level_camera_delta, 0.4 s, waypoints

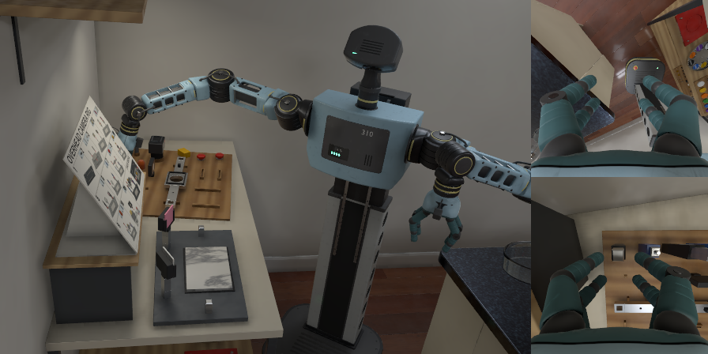R -430 811 1557, -25 97 -2, -5 1 100, 39, tips 19 -28 131, 19 28 131, -19 27 131, -19 -27 131. L 478 679 1047, 0 100 0, -89 0 46, 60, tips 19 38 131, 19 -38 131, -19 -37 131, -19 38 131. Base. Camera 978, 4 46 89, 100 -9 0

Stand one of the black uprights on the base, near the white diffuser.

R499563497501500501499t500501500i500500500m500500500r500500500 L500500500500500500501t500500500i500501500m500500500r500500500 B500500500
